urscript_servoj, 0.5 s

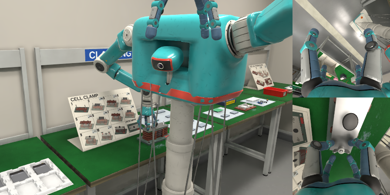R joints 4 66 -126 124 148 65 -115, -124 -353 90, 0 0 -100, 55 84 0, 48, tips 0 -31 123, 31 0 123, 0 30 123, -30 0 123. L joints 88 73 -51 96 -73 115 -42, 427 336 615, 0 0 -100, 0 -100 0, 126, tips 0 73 123, 73 0 123, 0 -73 123, -73 0 123. Torso joints 679. Base. Camera 778 636 614, -65 -72 -25, -75 67 2
servoj([0.0713, 1.1494, -2.1989, 2.1577, 2.5832, 1.1359, -2.0095]) # right
rq_move(158) # right
set_thumb([0.000, -0.031, 0.123]) # right
set_index([0.031, 0.000, 0.123]) # right
set_middle([0.000, 0.030, 0.123]) # right
set_ring([-0.030, 0.000, 0.123]) # right
servoj([1.5320, 1.2745, -0.8884, 1.6728, -1.2685, 2.0099, -0.7319]) # left
rq_move(0) # left
set_thumb([0.000, 0.073, 0.123]) # left
set_index([0.073, 0.000, 0.123]) # left
set_middle([0.000, -0.073, 0.123]) # left
set_ring([-0.073, 0.000, 0.123]) # left
set_torso([0.679])
set_base([0.000, 0.000, 0.0000])

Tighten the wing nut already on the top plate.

servoj([0.0698, 1.1498, -2.1992, 2.1579, 2.5819, 1.1365, -2.0084]) # right
rq_move(190) # right
set_thumb([0.000, -0.021, 0.123]) # right
set_index([0.022, 0.000, 0.123]) # right
set_middle([0.000, 0.023, 0.123]) # right
set_ring([-0.020, 0.000, 0.123]) # right
